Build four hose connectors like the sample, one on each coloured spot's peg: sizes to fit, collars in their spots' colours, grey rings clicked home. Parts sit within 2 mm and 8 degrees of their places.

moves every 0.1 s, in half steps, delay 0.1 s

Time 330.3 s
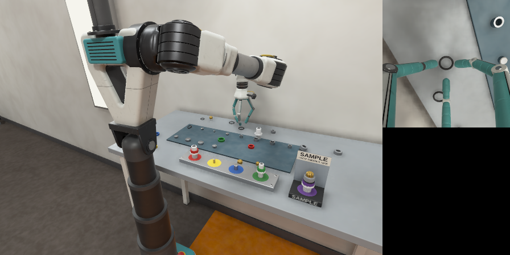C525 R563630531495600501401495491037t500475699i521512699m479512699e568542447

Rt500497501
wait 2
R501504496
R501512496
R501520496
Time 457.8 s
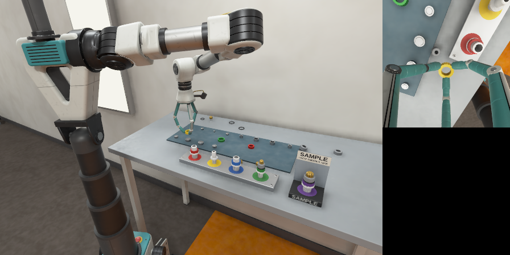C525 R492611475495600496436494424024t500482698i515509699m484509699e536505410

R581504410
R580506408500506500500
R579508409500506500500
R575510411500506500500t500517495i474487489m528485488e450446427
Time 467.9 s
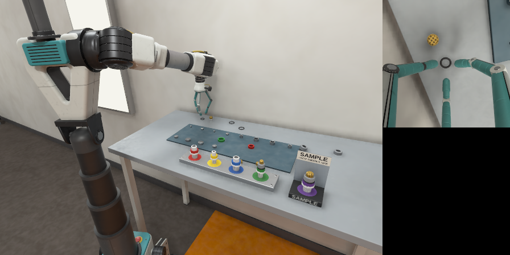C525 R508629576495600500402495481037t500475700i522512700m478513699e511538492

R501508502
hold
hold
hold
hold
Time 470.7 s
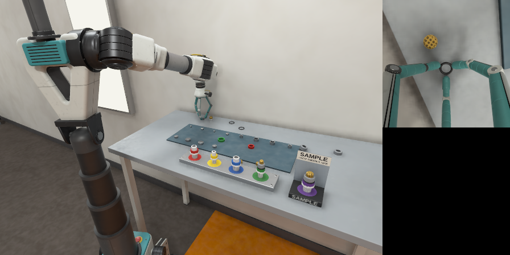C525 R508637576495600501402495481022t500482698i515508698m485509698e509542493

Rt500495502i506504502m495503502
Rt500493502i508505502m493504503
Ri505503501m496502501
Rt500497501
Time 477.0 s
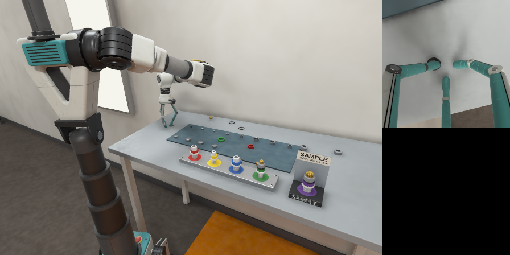C525 R451636554488599500402489481029t500479699i518511699m482510699e509548488

R439502432
R439502432e494508501
R438504433
R439504435
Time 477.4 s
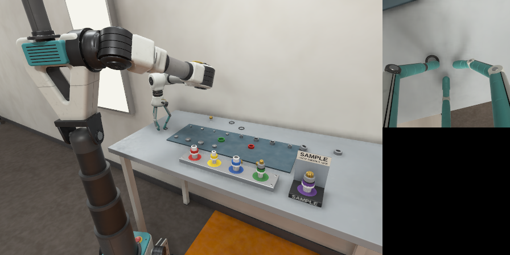C525 R441636544489599500402489481029t500479699i518511699m482510699e510550487

R439504435t500502500
R440504434
R440504434
R442506433t500502500
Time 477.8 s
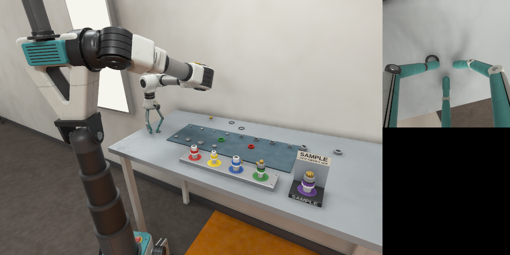C525 R431636534489599500402489481029t500479700i518511699m482510699e508551487

R442506433
R439506432
R439506431t500503500
R439506431
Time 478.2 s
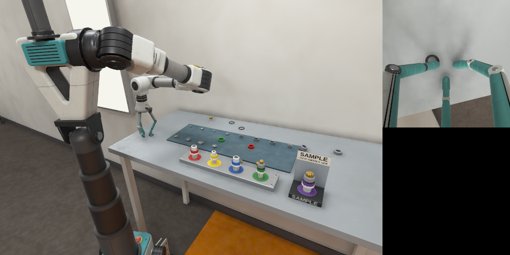C525 R422636525489599500402489481029t500479700i518511699m482510699e506554488

R439506431
R439504431
R436504434e462524518
R433504438e455524522
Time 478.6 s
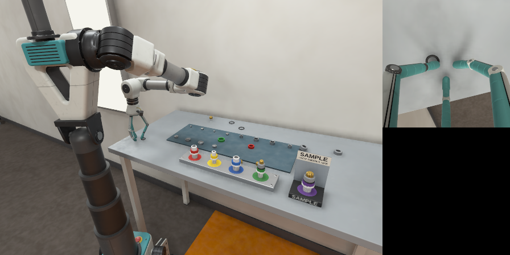C525 R412636515489599500402489481029t500479700i518511699m482510699e502558489

R430504444
R426502451
R428502461
R433502472
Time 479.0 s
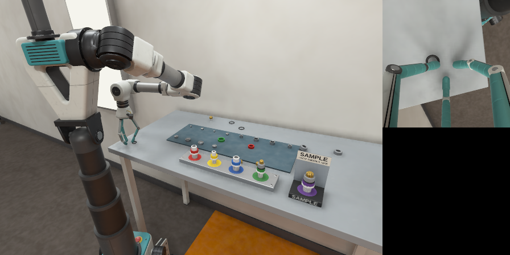C525 R402636506489599500402489481029t500480700i518511699m482510699e494562493

R442502481
R455502488
R468502490
R478502493
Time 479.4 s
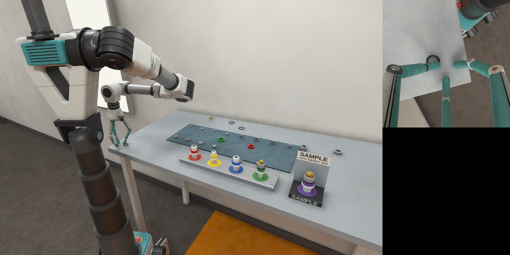C525 R392636502489599500402489481028t500480700i518511699m482510699e486565496

R488502495
Rt500501499
hold
hold
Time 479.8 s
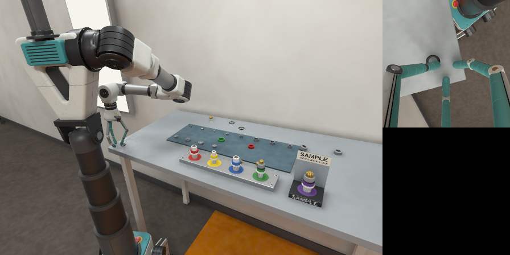C525 R389636502488599500402488481028t500481699i518511699m482510699e483566497

Rt500499500
R502500499
Rt500499501
Rt500499501
hold
R503502501t500498501
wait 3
R503500501
R503496501t500497500
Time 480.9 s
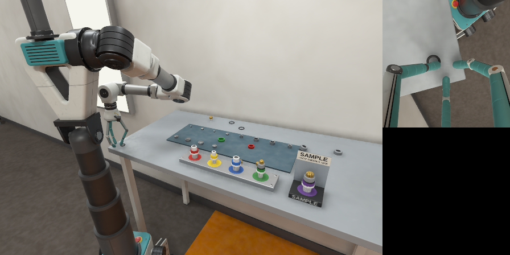C525 R389636502488599499402488481028t500481699i518511699m482510699e483566497

R505496502
R510496502
R512498501t500501500
R513500500
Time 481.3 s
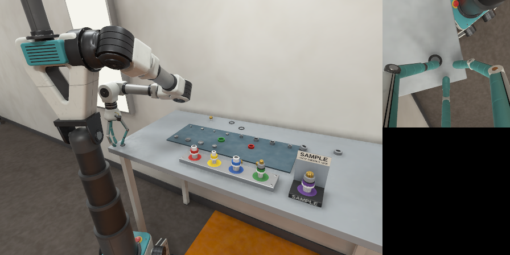C525 R389636502488599499402488481030t500478699i518511699m482510699e484566497

R511506499
R509510500
R506510499
R504508498
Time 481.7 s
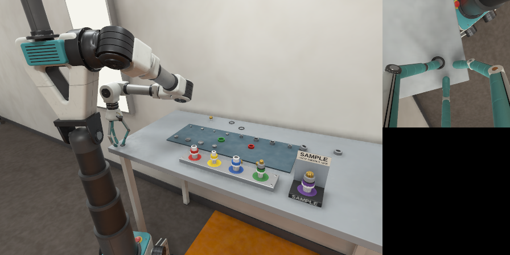C525 R391636503488599499403488481029t500479700i518511699m482510699e485566496

R499504498
R495502498
R489502497
R483502498t500501500
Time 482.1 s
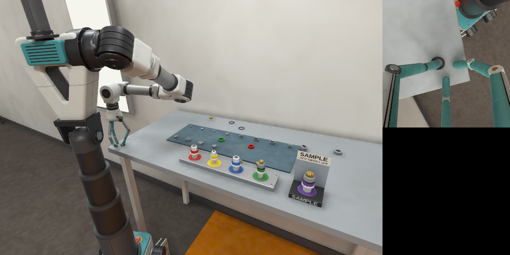C525 R391637503488599499402488481029t500479699i518511699m482510699e485566496

R476502497
R469502496
R465502494
R465502494
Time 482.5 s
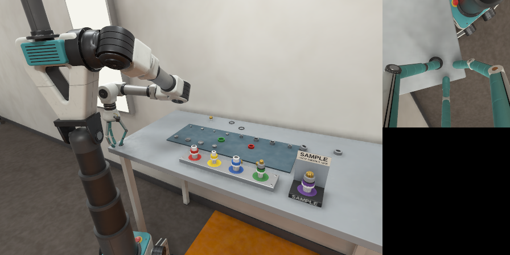C525 R387637503488599499402488481029t500479699i518511699m482510699e482567497

R464502492
R466500491e461504516
R465500489
R468502490
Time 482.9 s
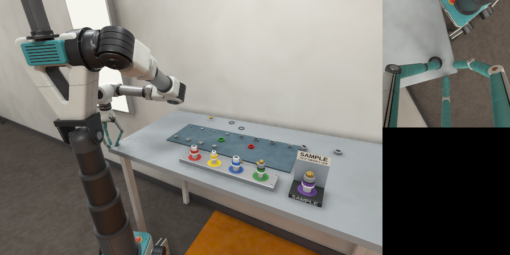C525 R381637502488599499402489481029t500479699i518511699m482510699e476568499

R470502491
R476502492
R483502493
R489502497
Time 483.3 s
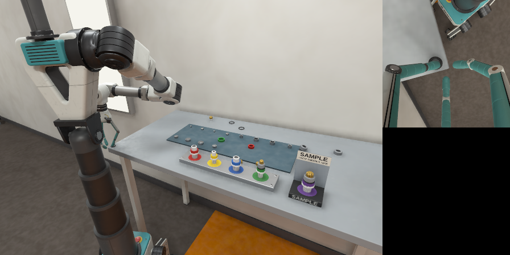C525 R376637501488599500402489481029t500480699i518511699m482510699e472569501

hold
Rt500501501
hold
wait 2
R498502496
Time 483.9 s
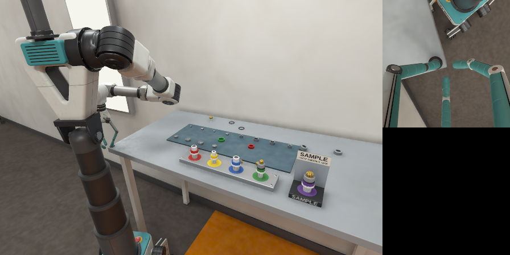C525 R375637501489599500402489481029t500480700i518511699m482510699e470569501

R497500495
R494500492
R493502490t500501499
R494500489t500500499
R495500491
